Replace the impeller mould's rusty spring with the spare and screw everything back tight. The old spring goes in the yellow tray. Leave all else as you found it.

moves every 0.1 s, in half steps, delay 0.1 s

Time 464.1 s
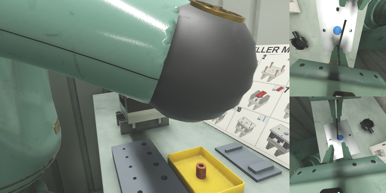C516 R491514387494572569596485524025e511503284 L489516414499600499401498488004e443455470

R506492481502482486500 L502486488492484504500
R506492481502482486500 L502486488492482506500
R508490482505482485500 L502486486492482506500
R507490483505480485500 L503488484492480506500
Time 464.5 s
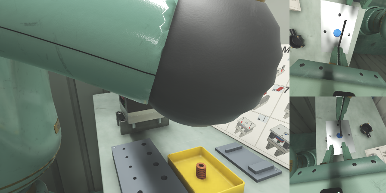C516 R493512383493572569591476534025e511501281 L489514412496600493403494477004e443454470

R507490483503480484500 L504488482490480505500
R510488482503480484500 L504488480490480505500
R510488482503480484500 L502486480490478505500
R512486483503480484500 L505486478489476507500
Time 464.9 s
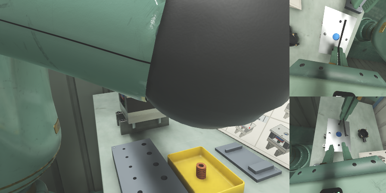C516 R495510380491571570581464547025e510499275 L490511408493599485408488463004e444453469

R512484483505480485500 L505488477489478507500
R514484481505480485500 L506490475489478507500
R515484480503480484500 L507490471489476507500
R519482481503480484500 L507488471489474507500
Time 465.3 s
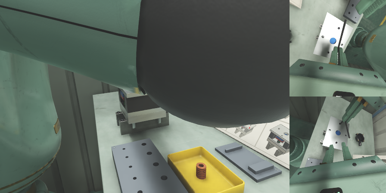C516 R498507376489570571568453557025e510496270 L492509403491597477416480449004e445452468

R521482481504478482500 L507488471489474507500
R523480482504478482500 L509490471487474506500
R524478483503480484500 L509492471487474506500
R524478483503480484500 L507494473487476506500
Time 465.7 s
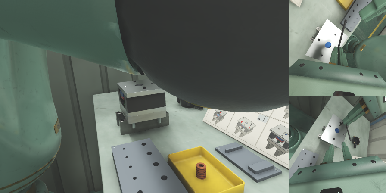C516 R502503372486570571551444565025e510493266 L494507397491594467429471436004e447451466

R526480483503480484500 L507494473487476506500
R526480483505480485500 L507494473489474507500
R526478485505480485500 L507496473489474507500
R525480487503482484500 L507496473487474506500
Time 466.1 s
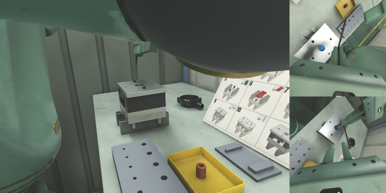C516 R508499368484569570533437570025e509489263 L496505391494590457445461426004e448452466

R525482489503482484500 L508498475487474506500
R524484491503482484500 L508498475487474506500
R521486492502482486500 L508498475489474509500e501496498
R517488493504482487500 L507496477489476507500
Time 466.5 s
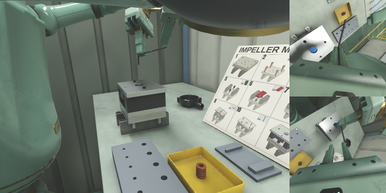C516 R515494365482570569513432572025e510486263 L498505384499585448465451420004e449452465

R513490494504484487500 L507496477487476506500
R510492495502484486500 L507498477487476506500
R509496497502484486500 L507498479489476507500
R507498498502486488500 L507496479490478505500
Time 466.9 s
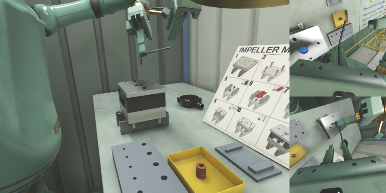C516 R517492364480570569498430571025e510484263 L499505380503581442481443420004e449452465

R504500499501486490500 L507496479490478505500
R501502504503486490500 L506498481492478506500
R499506508503488490500 L505498483492480506500
R499510510502492492500 L505498483490480505500
